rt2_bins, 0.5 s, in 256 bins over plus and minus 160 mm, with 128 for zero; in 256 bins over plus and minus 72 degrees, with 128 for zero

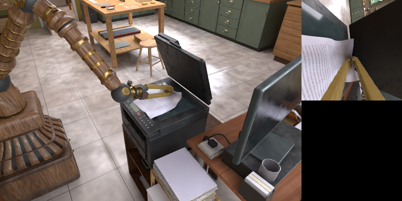R 888 -633 912, 94 10 -34, 33 4 94, 1. Camera 311 -1480 1585, 38 71 -59, 87 -49 -3

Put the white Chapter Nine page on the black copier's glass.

0 141 129 134 128 133 126 219
